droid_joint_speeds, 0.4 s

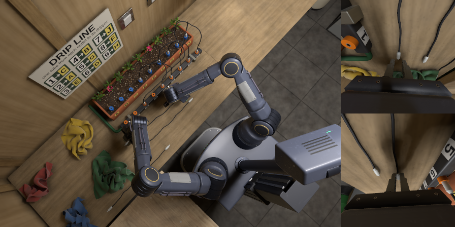R joints -6 63 32 86 -69 88 -23, 485 -90 27, 0 -49 -87, 100 0 0, 11. L joints 23 45 30 95 -79 73 -52, 512 344 42, 5 50 -87, -99 11 0, 21. Torso joints 505. Base. Camera 266 260 1307, 14 -15 -98, -72 -69 0

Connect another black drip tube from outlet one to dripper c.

[0.00, 0.00, 0.00, 0.00, 0.00, 0.00, 0.00, 1.00, 0.04, 0.09, -0.02, 0.01, -0.09, -0.07, 0.08, 0.81, 0.000, 0.000, 0.000, 0.000]
